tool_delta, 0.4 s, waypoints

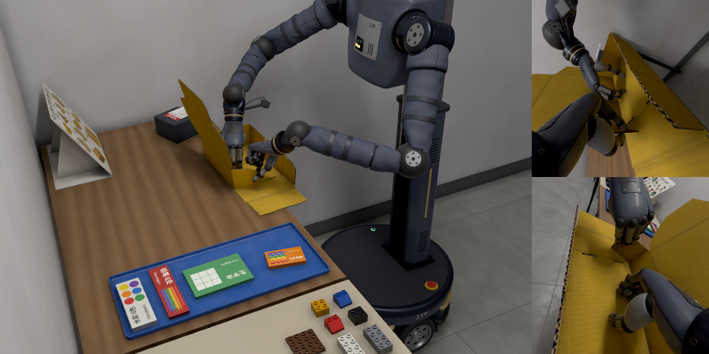R -130 915 1599, 0 100 0, -8 0 -100, 40, tips 15 19 124, 21 73 125, 4 75 125, -12 74 121, -27 77 109. L -76 888 1474, -47 87 -17, 49 9 -87, 0, tips 5 -28 121, 18 -42 123, 6 -45 63, -11 -43 56, -22 -42 51. Base. Camera 1733, -3 52 85, 100 5 0

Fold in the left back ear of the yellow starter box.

R500498508501499499501t500500500i500505500m500499500r500500500l499499500 L462548451491522487530t509514503i497468502m500501506r500501504l500502505 B500500500
